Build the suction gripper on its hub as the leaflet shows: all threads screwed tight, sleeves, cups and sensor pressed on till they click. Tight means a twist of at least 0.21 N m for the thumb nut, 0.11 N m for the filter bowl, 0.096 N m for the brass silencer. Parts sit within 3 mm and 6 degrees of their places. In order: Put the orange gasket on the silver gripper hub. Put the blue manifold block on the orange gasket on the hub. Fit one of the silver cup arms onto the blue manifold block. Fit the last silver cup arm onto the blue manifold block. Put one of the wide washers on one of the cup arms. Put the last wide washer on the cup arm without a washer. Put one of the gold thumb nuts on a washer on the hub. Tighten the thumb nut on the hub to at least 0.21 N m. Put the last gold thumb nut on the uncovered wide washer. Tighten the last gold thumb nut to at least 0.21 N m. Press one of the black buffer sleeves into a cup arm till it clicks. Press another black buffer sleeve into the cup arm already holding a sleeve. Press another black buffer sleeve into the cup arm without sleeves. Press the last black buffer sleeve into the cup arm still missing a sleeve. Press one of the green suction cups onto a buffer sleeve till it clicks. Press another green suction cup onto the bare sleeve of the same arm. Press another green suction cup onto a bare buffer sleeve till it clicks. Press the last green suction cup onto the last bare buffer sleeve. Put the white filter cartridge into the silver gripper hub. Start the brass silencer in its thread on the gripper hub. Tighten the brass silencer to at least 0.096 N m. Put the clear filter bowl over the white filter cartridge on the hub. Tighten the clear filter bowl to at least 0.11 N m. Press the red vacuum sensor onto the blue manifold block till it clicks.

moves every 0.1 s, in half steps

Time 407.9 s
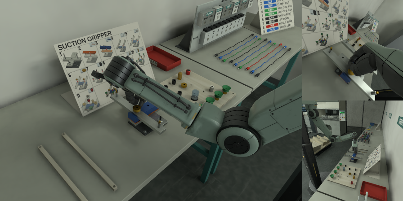C538 R491644420500600508549493587000t531559642i530569651m508566649r487551567e557607353

R497498495i497486495
Rt493506495
Rt494506496i498488496
Rt493500499i499494498m499495497r500500502
Rt491484504i501507501m500506500r500499506
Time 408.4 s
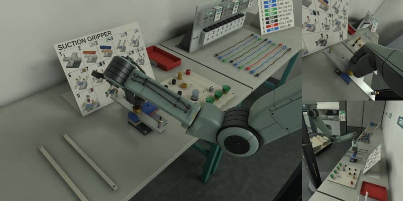C538 R491644420500600509550493587000t529557641i529568650m508565649r487551567e557607353

Rt490471505i502519502m500515501r500498510
Rt492469505i502519502m500517501r500500508
Rt492469506i501512500r500499506
Rt494474506i500502499m500505501r500499504
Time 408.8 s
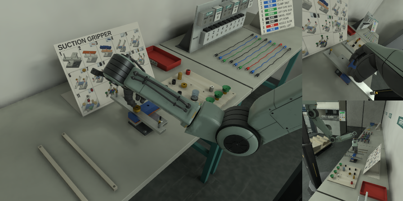C538 R491642420499600509550493586022t523542642i531586652m508581649r487550577e557606353

Rt494477506
Rt494478505i500498499
Rt495481505
Rt495482505
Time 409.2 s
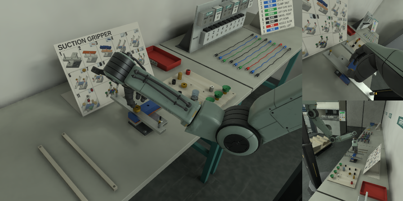C538 R491641421498600509550493586030t520535646i531584651m508583650r487549580e557606353

Rt496483505i500499500
hold
Rt496480503
R501518486495498496500t495478502i500501499m500501499
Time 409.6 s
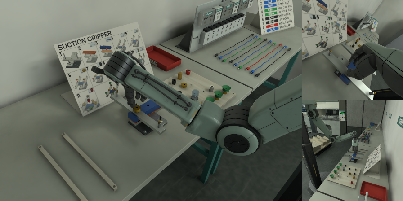C538 R491640420498600509550493586028t520537648i531584651m508583650r487549580e557606353

R501512481493496495500t495476502i500501499
R501502486493496495500t495477502m500501500
R500484500t501501499
R500476504t503512498
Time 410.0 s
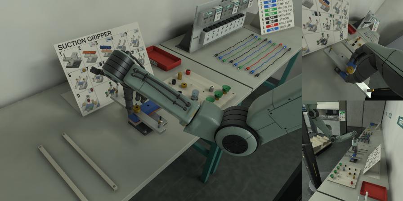C538 R491640418500600505549496587051t516515650i531584650m508584650r487549580e556606353

R502478504t503513498
R500484500
Rt501503500
hold
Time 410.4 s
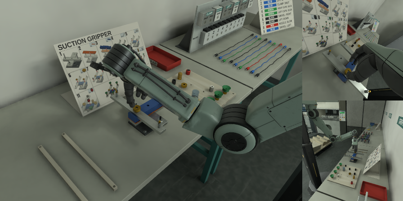C538 R491636419500600505549496587038t519527648i531584650m508584650r487549580e556605354

R500500500
hold
hold
R501502497500494500500t500501500m500499500
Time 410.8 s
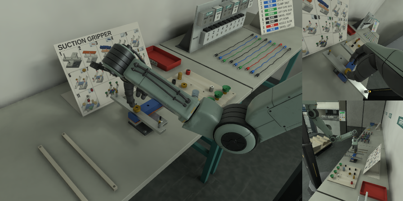C538 R491636419500600505549496587037t519528649i531584650m508584650r487549580e555605354

R502504495502486499500t500502499r500500499
R502506492502478499500t501506499i500498500m500497499r500500498
R503508489500474500500t501500500i500501500m500499500r500500499
R504508491498476501500t500503500i500499500m500498499
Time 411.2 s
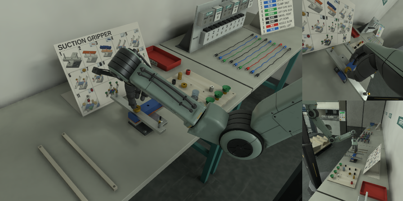C538 R491637417500600505537495593033t520531648i531584650m508583650r487549579e560608351

R503510494500478500500t500497500m500501500r500500501
R501512497500478500500t500498500
R499516498500474500500
R500518500501472502500
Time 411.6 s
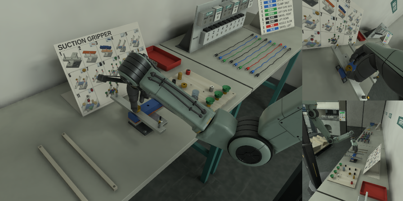C538 R492640416499600505517495598035t520529648i531583650m508583649r487549580e566612350

R502520499501472502500
R502516499500476500500
R500510500500484500500
R500506500
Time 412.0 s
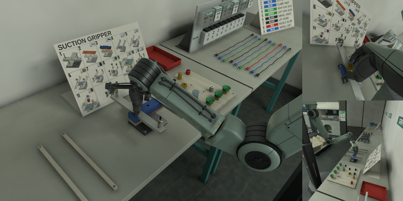C538 R492644416498600505499495600035t520529648i531583650m508583649r487549580e571614348

hold
hold
R502500499500468500500t500501500m500499500
R503500501500434500500t500502500
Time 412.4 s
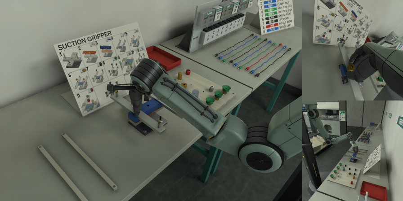C538 R492644416498600505496495600035t520529648i531583650m508583649r487549580e574615348

R503500501498428501500t500499500i500501500m500501500
R503498501499432503500t500501500i500500501m500499500
R501500502501434502500t500508498i500496499m500496499r500500498
R501502502501446502500t500502500i500497500m500497500r500499500
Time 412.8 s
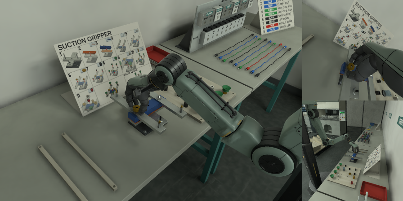C538 R492644416497600503440496580032t520531648i531583650m508581649r487549579e583618348

R500500500499468503500t500504501i500495500m500495501r500500501
R500502500498510501500t500495501i500493501m500493501r500500501
R499502498500548500500i500490500m500490500
R498500496500564500500i500494500m500499500
